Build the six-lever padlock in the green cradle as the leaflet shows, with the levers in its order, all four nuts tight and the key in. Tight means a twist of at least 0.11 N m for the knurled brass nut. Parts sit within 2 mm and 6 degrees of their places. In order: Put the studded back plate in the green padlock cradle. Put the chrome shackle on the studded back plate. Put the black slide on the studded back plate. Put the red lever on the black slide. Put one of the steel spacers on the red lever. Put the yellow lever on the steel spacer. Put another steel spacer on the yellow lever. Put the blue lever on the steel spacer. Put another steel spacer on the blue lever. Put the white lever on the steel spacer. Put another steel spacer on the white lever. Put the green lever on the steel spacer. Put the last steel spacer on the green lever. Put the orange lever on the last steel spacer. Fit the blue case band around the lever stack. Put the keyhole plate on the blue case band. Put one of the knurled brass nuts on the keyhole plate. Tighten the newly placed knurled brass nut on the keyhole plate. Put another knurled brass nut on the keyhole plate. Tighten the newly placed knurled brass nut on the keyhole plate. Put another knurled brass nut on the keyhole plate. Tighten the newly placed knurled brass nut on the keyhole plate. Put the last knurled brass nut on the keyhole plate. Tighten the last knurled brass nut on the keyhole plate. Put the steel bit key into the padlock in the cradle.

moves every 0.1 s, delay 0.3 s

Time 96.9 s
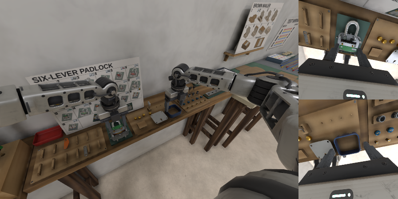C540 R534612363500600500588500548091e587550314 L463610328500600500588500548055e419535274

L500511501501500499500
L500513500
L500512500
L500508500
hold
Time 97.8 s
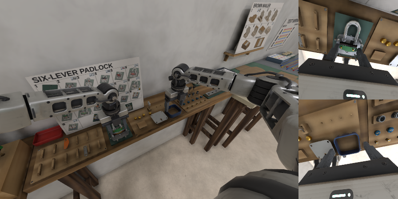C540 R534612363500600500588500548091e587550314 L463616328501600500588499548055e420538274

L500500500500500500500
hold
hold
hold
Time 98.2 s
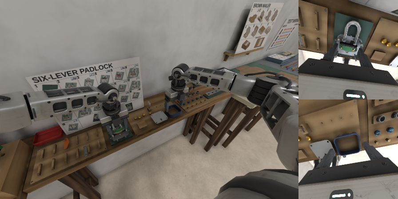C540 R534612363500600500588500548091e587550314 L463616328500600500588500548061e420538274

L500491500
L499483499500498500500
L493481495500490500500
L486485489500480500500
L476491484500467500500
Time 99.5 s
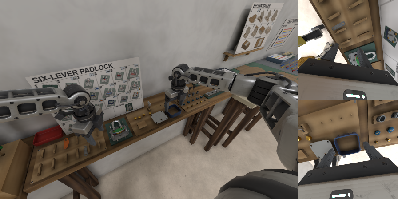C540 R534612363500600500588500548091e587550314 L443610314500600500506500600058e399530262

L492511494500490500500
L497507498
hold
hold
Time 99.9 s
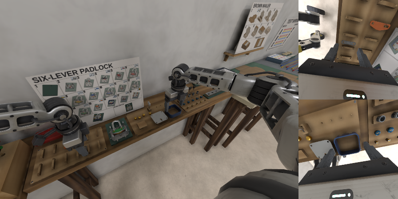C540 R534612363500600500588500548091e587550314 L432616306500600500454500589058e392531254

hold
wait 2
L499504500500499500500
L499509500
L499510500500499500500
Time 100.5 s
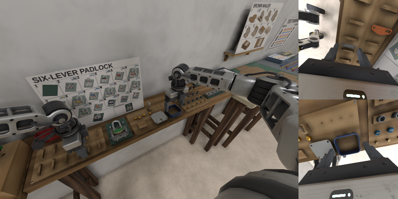C540 R534612363500600500588500548091e587550314 L431618306500600500452500588058e391532254

L499508500
L500505500
hold
hold
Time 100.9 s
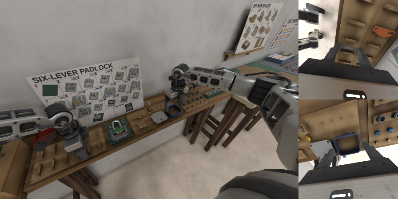C540 R534612363500600500588500548091e587550314 L431621306500600500451500587058e392534254

L500500500500500500488
hold
hold
L500500500500500500495
hold
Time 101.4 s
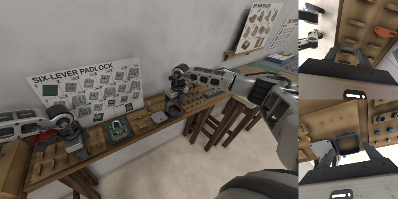C540 R534612363500600500588500548091e587550314 L431622306500600500451500587049e392535254

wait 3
L500494500e500494501
L500488501e500490500
L502486502500502500500
L506487504500506500500
L513486509500518500500
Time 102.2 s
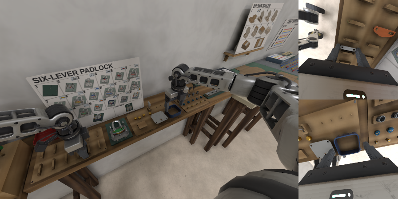C540 R534613363500600500588500548091e587550314 L431620306500600500451500587049e392534254

L520486514500531500500
L525487518500539500500
L528487520500541500500
L529489521500542500500
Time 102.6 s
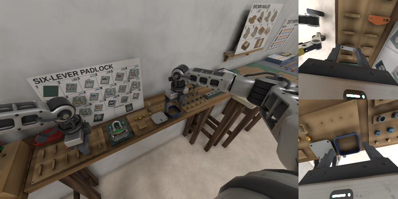C540 R534614363500600500588500548091e587550314 L435615309500600500469500595049e393532256

L529492521500543500500
L528496521500543500500
L528499520501542500500
L526501518501540500500
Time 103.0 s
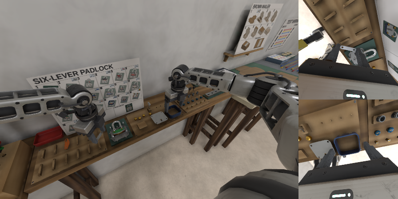C540 R534613363500600500588500548091e587550314 L447610317500600500530500595049e402531264

L521501515500536500500
L514504510500523500500
L508506506500509500500
L503505503
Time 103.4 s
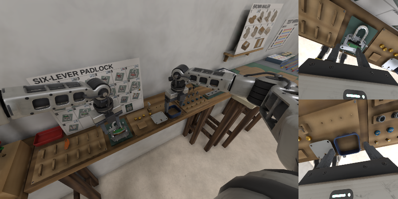C540 R534613363500600500588500548091e587550314 L459609326500600500580500560049e413534272

hold
hold
hold
hold
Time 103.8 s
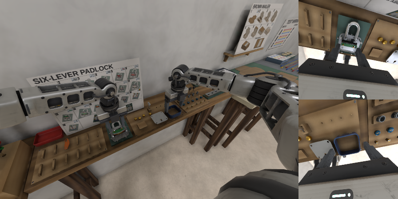C540 R534613363500600500588500548091e587550314 L462611328500600500588500548049e419536274

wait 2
L501505500
L501510499
L501512499
L500511500
L500507501
hold
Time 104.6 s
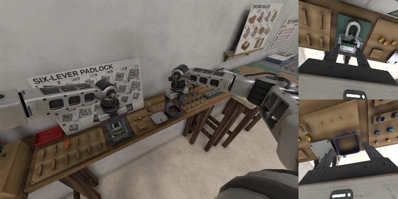C540 R534613363500600500588500548091e587550314 L462613328500600500588500548049e419538274

hold
hold
L500500499500500500514
L500500499500500500506
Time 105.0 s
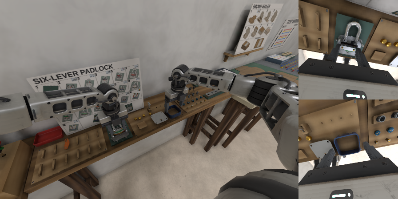C540 R534613363500600500588500548091e587550314 L462616328500600500588500548049e420539274

hold
hold
hold
hold
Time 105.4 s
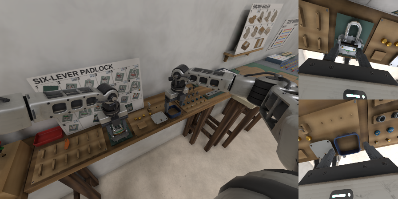C540 R534613363500600500588500548091e587550314 L462616328500600500588500548055e420539274

L500492500
L499485500500499500500
L492483498501493500500
L482486496500486500500
Re500500501 L469491492500476500500e476489488
L458497489500466500500e471490484
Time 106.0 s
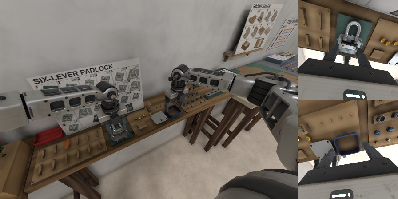C540 R534613363500600500588500548091e587550314 L462613328500600500587500549055e419537274

L452501487500461499500
L450503486500460499509
L448506486499459500500
L448507486499458500500
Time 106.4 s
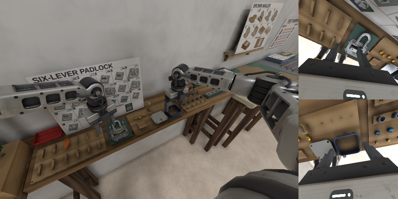C540 R534613363500600500588500548091e587549315 L449608325500600500565500576055e409532269

L449508486500458500500
L452508486500460501500
L462507489500466500500
L473505493500474500500
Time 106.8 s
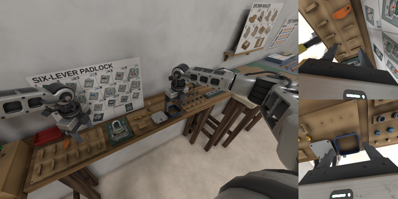C540 R534613363500600500588500548091e587549315 L427610318501600500508500600064e395531258

L483507496499486500500
L490508497
L496506499500500500500
Re500500500 L498502500e501497501
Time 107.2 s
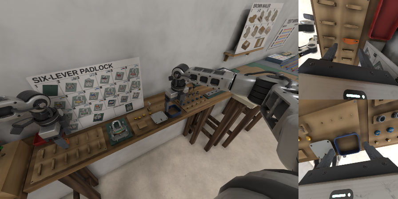C540 R534613363500600500588500548091e587549315 L410613314500600501458500591064e388533250

L500500500
hold
hold
hold
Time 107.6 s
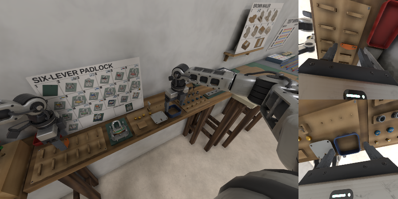C540 R534613363500600500588500548091e587549315 L407616313501600500454500589064e388533249

R499506500 L499504500500498501500
R499511500 L499508501500497501500
R499513500499500500500 L499509501
R500512500 L499508500
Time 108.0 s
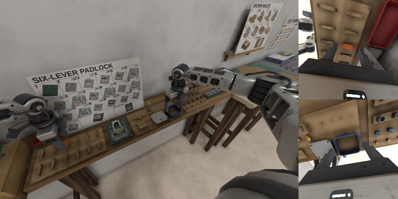C540 R534613363500600500588500548091e587549315 L407616313500600500454500589064e388533249

R500507500
L500501500
hold
R500500500500500500485 L500500500500500500488
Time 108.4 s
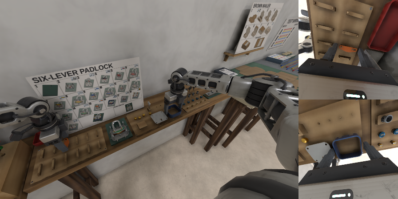C540 R534618363500600499588500548091e586551315 L407619313500600500452500588064e388535250

hold
hold
R500500500500500500494 L500500500500500500495
hold
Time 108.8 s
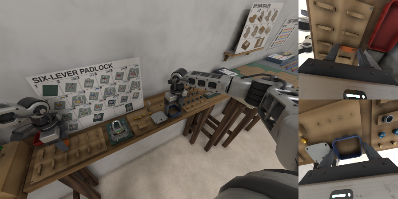C540 R534618363500600499588500548079e586551315 L407619313500600500452500588055e388535250

hold
R500494500 L500494500
R499488500 L502488501500501500500
R497484499 L509487502500506500500
R494484497 L517491504500514500500
R487485494 L529492508500524500500
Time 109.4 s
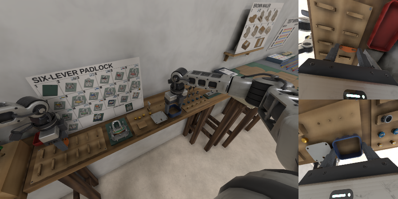C540 R534617363500600499588500548080e586551315 L407618313500600500452500588055e388534250

R478484491 L541490512500533500500
R468481487 L549489514500539500500
R461478484 L552489514500542500500
R455478481 L551491514500542499500
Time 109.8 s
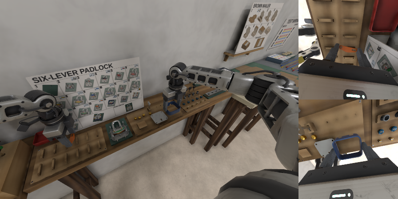C540 R529610361500600500588500548080e586549315 L417613316500600500478500598055e390532252

R455483481 L550493513500540499500
R461491484 L550496514500540500500
R470498487 L549499514500540500500
R482505492 L542500511500535500500
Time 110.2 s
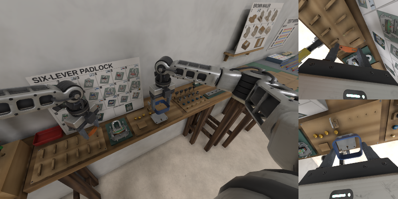C540 R512601354500600500588500548080e577548320 L439609322500600500540500592055e400532263

R491510496 L531501508501528500500
R496512498 L519504506501517500500
R499511499 L510507503
R500507500 L504505501500501500500
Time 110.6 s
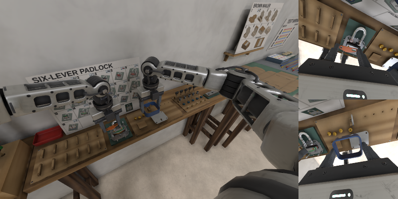C540 R501601349500600500588500548080e568549323 L459608327500600500582500557055e414534272

hold
R500500500
hold
L500500500
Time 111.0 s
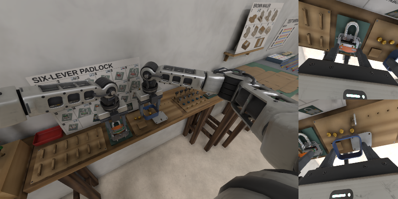C540 R500605349500600500588500548080e567551323 L463610329500600500588500548055e419536274

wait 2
L500505500e502499501
L500509500499501500500
L500511500
L500510500
L500506500
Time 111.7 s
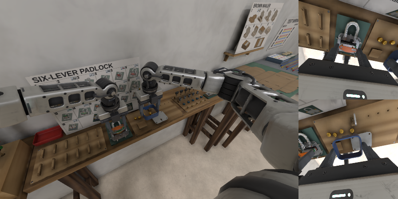C540 R500605348500600500588500548080e567551323 L463612329500600500588500548055e420535274

hold
hold
hold
L500500500501500500514
